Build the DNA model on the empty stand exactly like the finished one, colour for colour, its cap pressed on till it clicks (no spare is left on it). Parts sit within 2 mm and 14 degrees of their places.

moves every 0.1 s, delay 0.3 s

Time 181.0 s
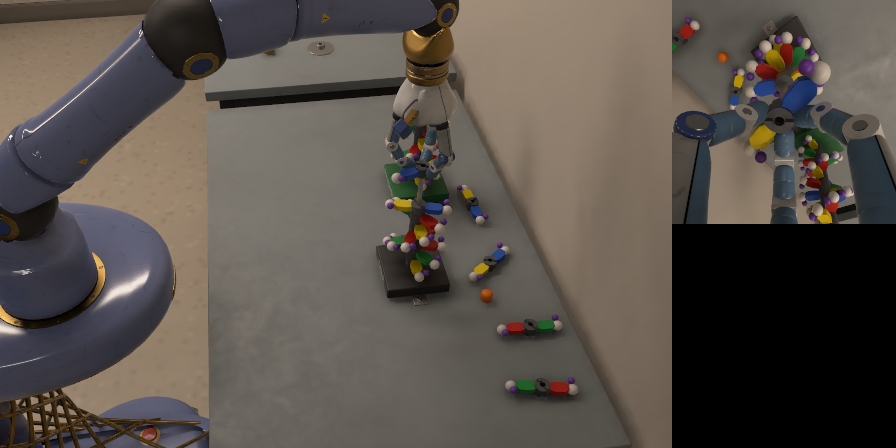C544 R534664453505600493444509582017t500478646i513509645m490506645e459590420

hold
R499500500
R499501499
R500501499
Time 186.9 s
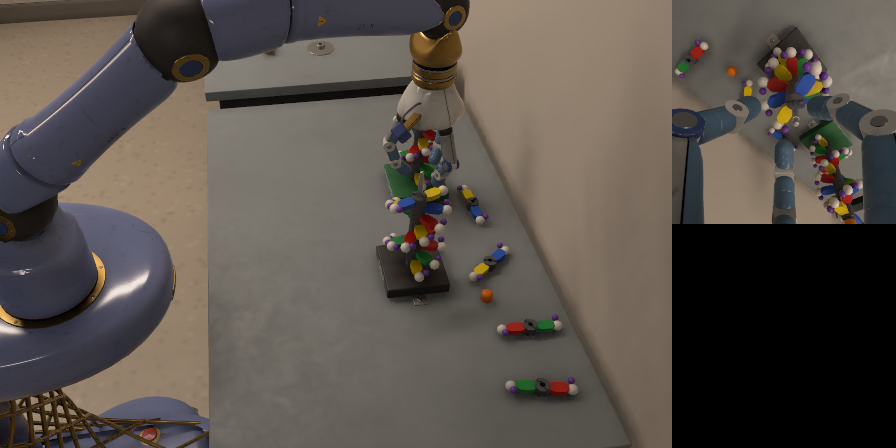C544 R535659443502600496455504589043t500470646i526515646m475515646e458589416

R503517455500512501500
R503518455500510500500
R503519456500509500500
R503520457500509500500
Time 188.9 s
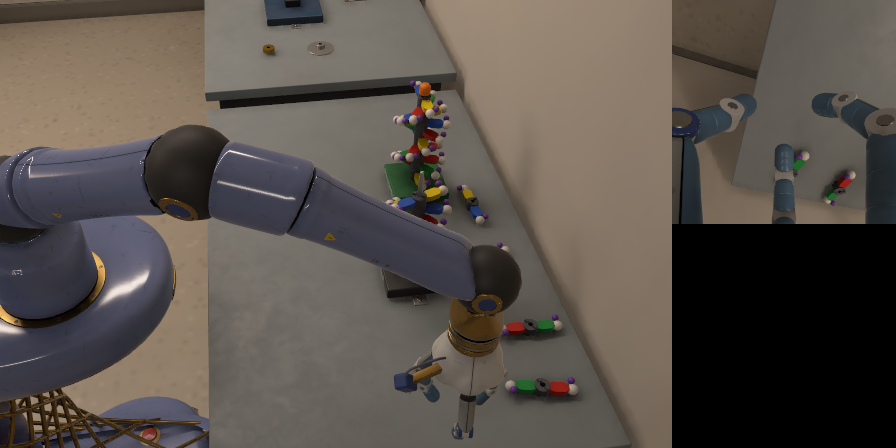C544 R540699367499600497506503600052t500466646i530517646m471517646e464608382

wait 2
B505503500
B512506500
B520510500
B527513500
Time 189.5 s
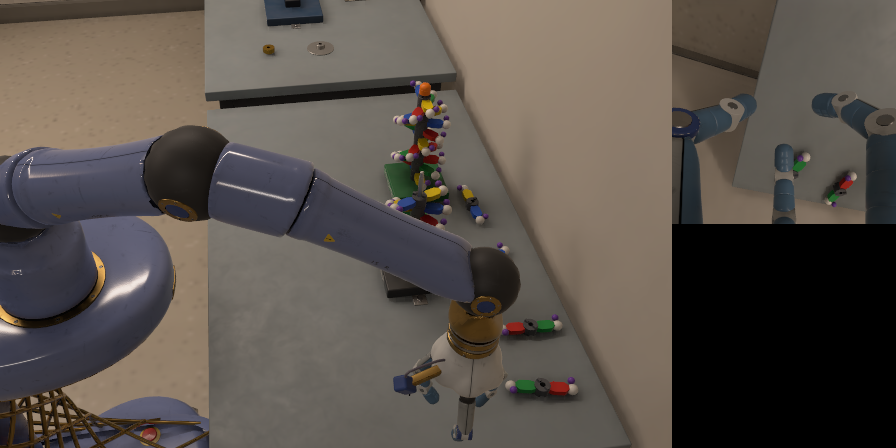C544 R540699367500600497506503600052t500466646i530517646m471517646e464608381

B532516500
B536519500
B539520500
B540519500
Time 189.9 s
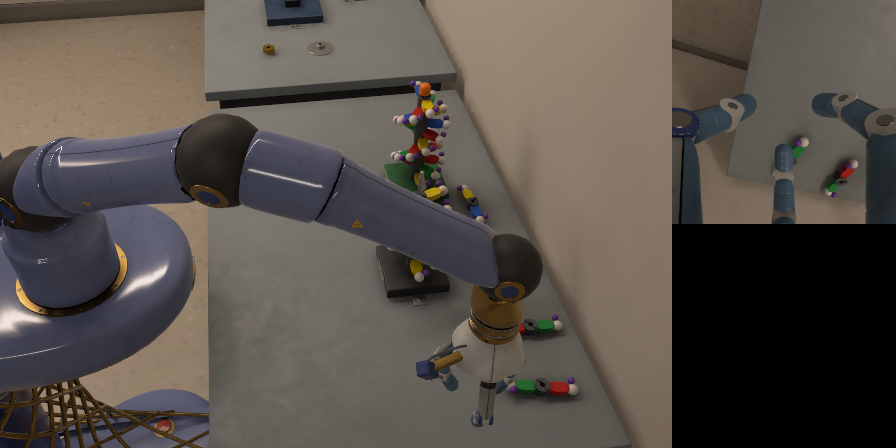C544 R549699373500600497506503600052t500466646i530517646m471517646e471608386

B537518500
B534517500
B529515500
B522511500
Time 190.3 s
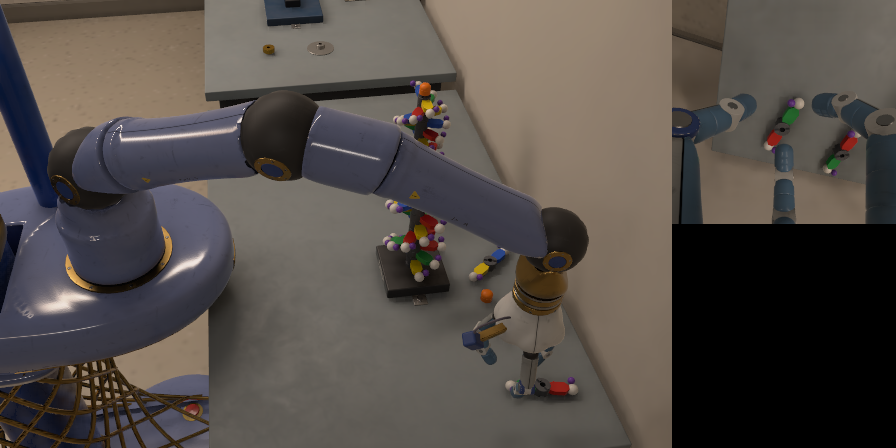C544 R564699384500600497506503600052t500466646i530517646m471517646e486608397

B514507500
hold
hold
hold
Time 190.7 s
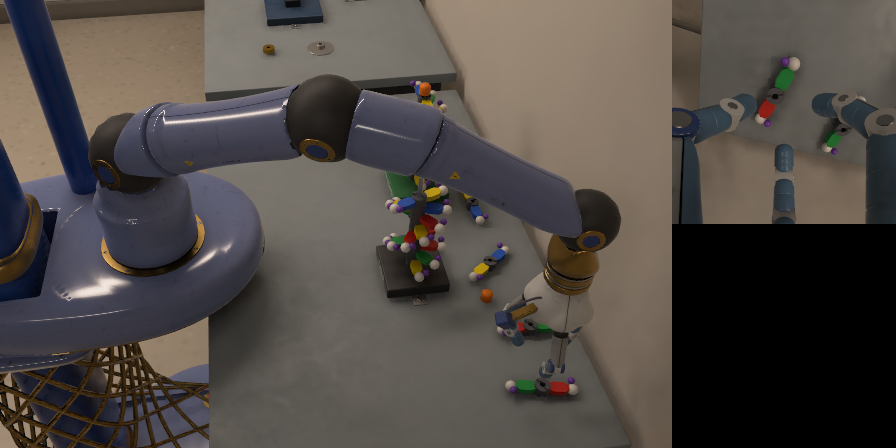C544 R574699391500600497506503600052t500466646i530517646m471517646e497608405

hold
R501501500
R502504499
R503509499
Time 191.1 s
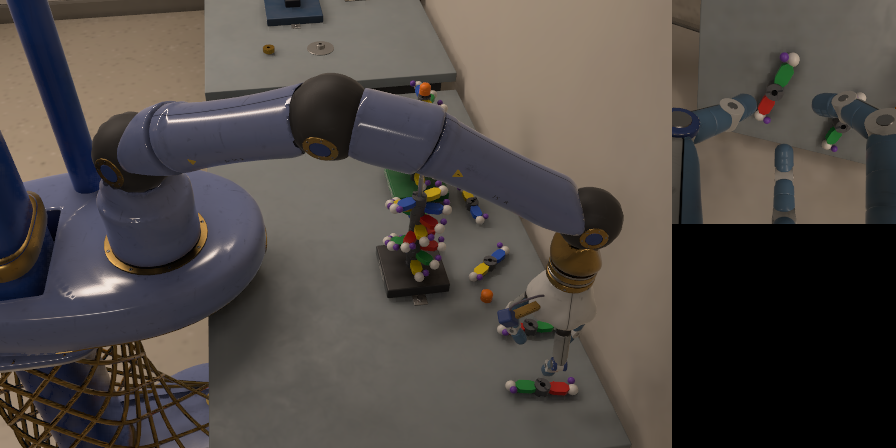C544 R575699392500600497506503600052t500466646i530517646m471517646e499608406

R505515499
R506519498
R505523498
R504524499
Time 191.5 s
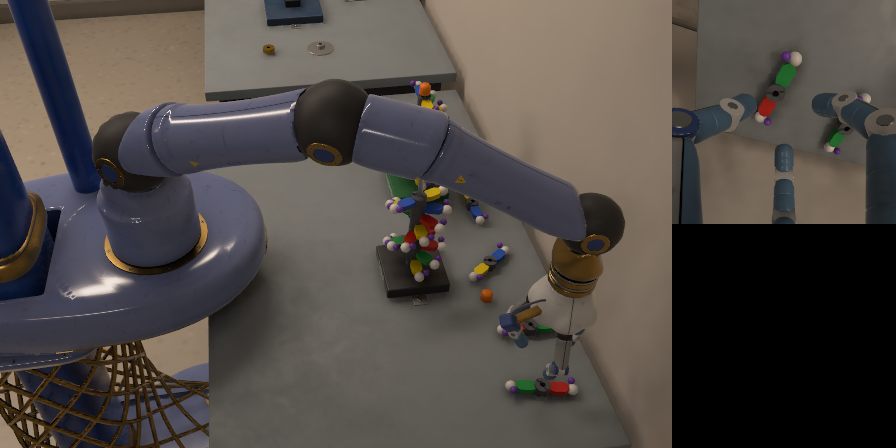C544 R576702392500600497506503600052t500466646i530517646m471517646e499610406

R502523499
R500520499
R500517500
R500514501
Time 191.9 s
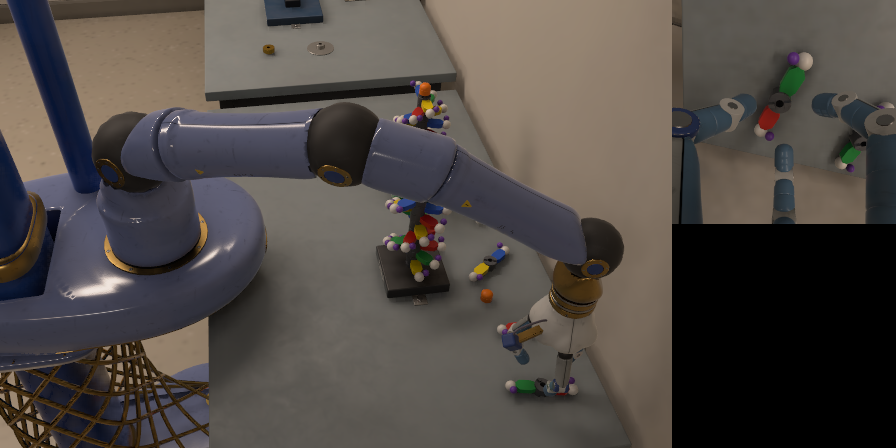C544 R578712391499600497506503600052t500466646i530517646m471517646e502617406

R500510501
R500506500
R500503500
hold
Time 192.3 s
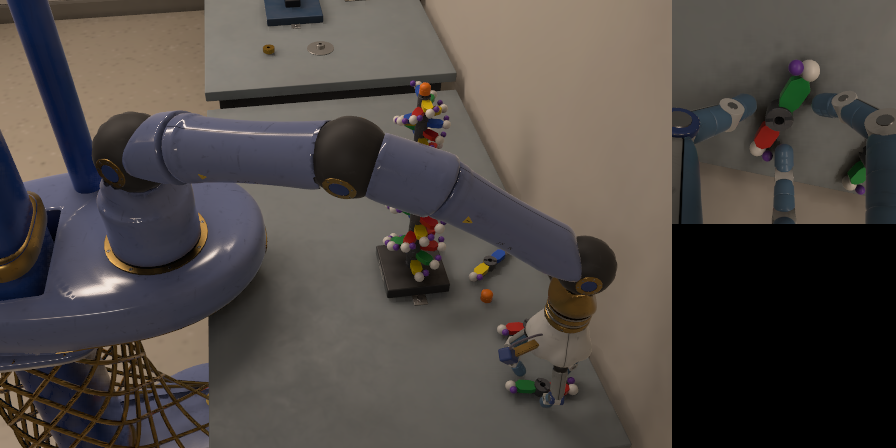C544 R578719391499600497506503600052t500466646i530517646m471517646e504622405

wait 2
Rt500505500i496498500m504498500
hold
Rm504498500
Rt500504500i496498500m504498500
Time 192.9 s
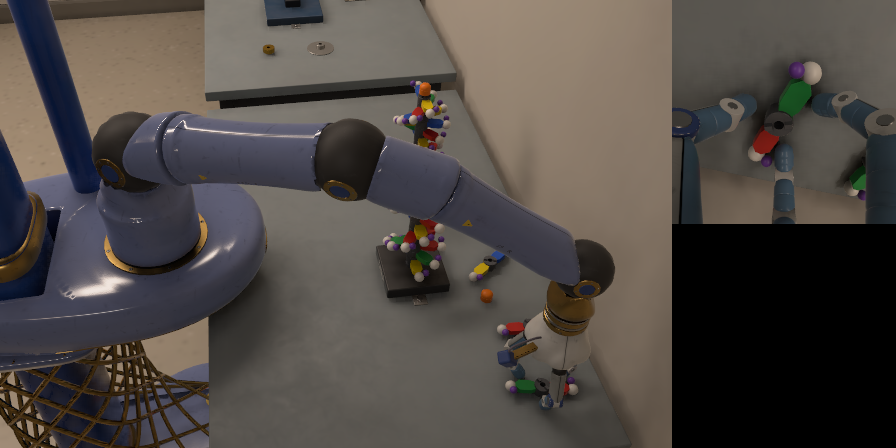C544 R578720391500600497506503600052t500466646i530517646m471517646e504623405

Rt500504500i496498500m504497500
Rt500504500i496498500m504497500
Rt500504500i496498500m504497500
Rt500504500i496498500m504498500
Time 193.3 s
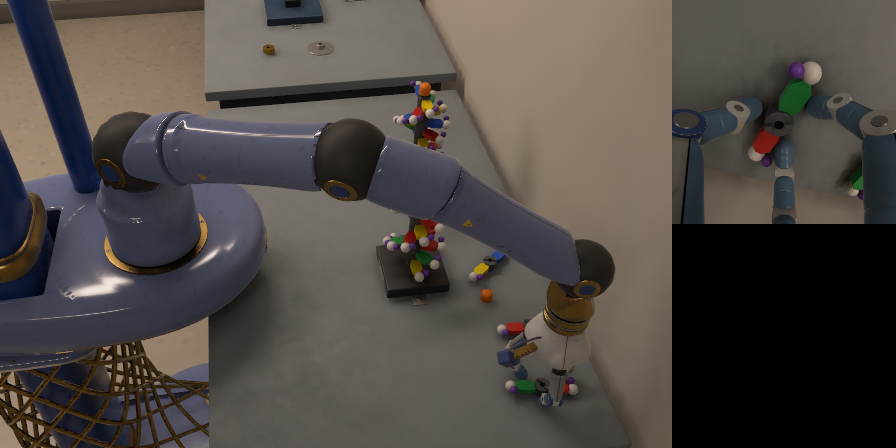C544 R578720391500600497506503600042t500472646i526515646m475515646e504623405

Rt500504500i496498500m504498500
Rt500499500i496497500m504498500
Rt500499500i496497500m499500500
Ri496497500m499500500
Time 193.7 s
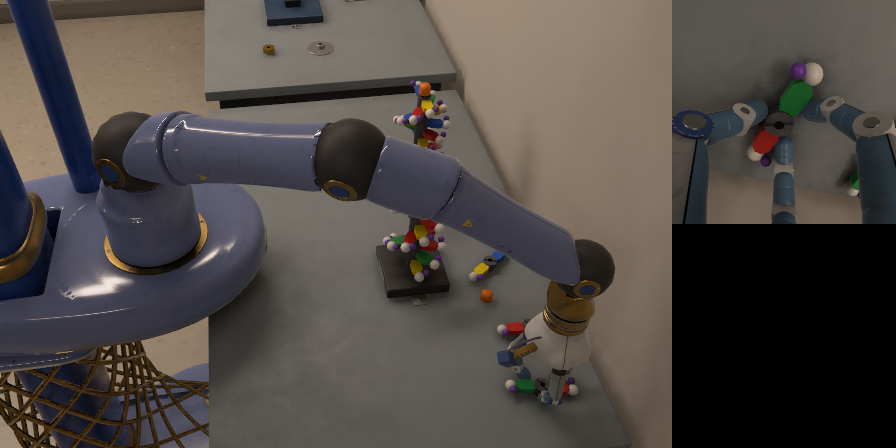C544 R578720391500600497506503600031t500476646i521513646m480512647e504623405

Ri496497500
Rt500502499i499499499m502499499
Rt500506498i495496497m507495497
Rt500509496i492495495m511493495
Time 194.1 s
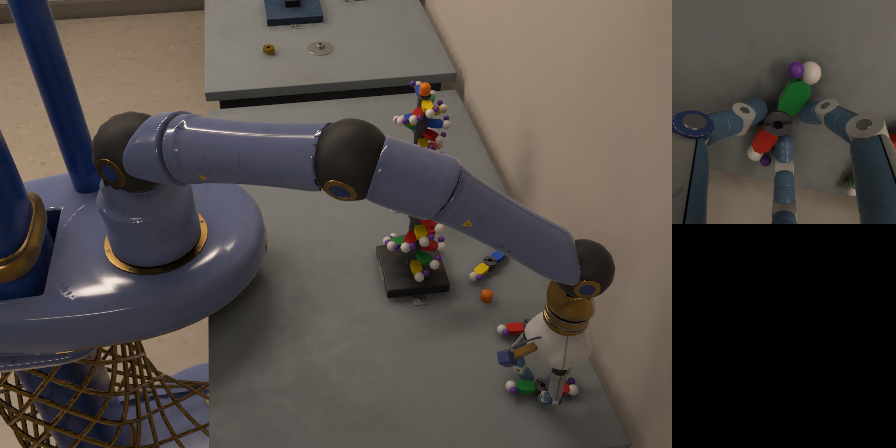C544 R578720391500600497506503600029t500475647i517511647m481511647e504623405

Rt500508497i492495496
Rt500507497i494495497
Rt500507498i498497499
R500499500i498497499m504494498
